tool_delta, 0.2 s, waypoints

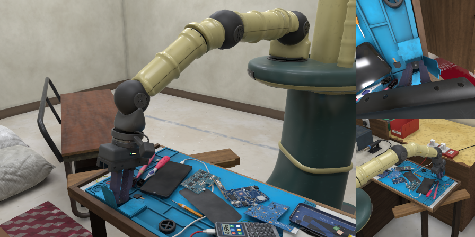R -134 397 562, -16 97 -21, -61 -26 -74, 18. Camera 419, 0 35 94, 100 1 0

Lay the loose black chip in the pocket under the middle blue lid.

R499499500500500500515
